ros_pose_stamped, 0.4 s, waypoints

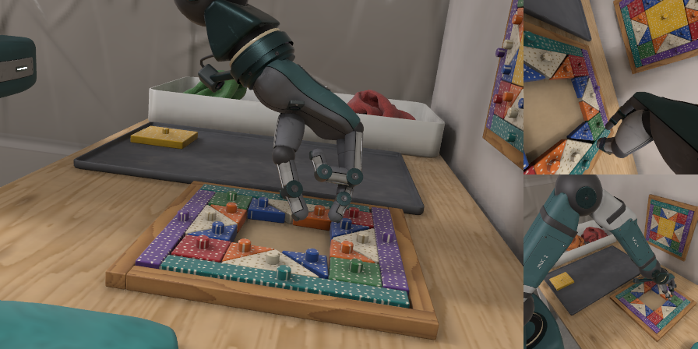R 608 -177 865, 10 -43 -90, 97 23 0, 9, tips 15 29 125, 15 63 126, 6 43 71. Base. Camera 586 -661 1033, -7 96 -28, 99 10 9
pose: {position: {x: 0.6079, y: -0.1770, z: 0.8654}, orientation: {x: 0.604, y: 0.764, z: -0.140, w: 0.177}}
gripper: {position: 0.0093}
thumb: {thumb_x: 0.0152, thumb_y: 0.0290, thumb_z: 0.1246}
index: {index_x: 0.0152, index_y: 0.0635, index_z: 0.1260}
middle: {middle_x: 0.0063, middle_y: 0.0432, middle_z: 0.0711}
base: {forward: 0.0000, left: 0.0000, turn_left: 0.000}

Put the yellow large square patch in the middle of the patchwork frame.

pose: {position: {x: 0.6081, y: -0.1773, z: 0.8661}, orientation: {x: 0.609, y: 0.762, z: -0.137, w: 0.170}}
gripper: {position: 0.0131}
thumb: {thumb_x: 0.0153, thumb_y: 0.0261, thumb_z: 0.1256}
index: {index_x: 0.0150, index_y: 0.0697, index_z: 0.1271}
middle: {middle_x: 0.0063, middle_y: 0.0431, middle_z: 0.0746}
base: {forward: -0.0001, left: 0.0000, turn_left: 0.000}
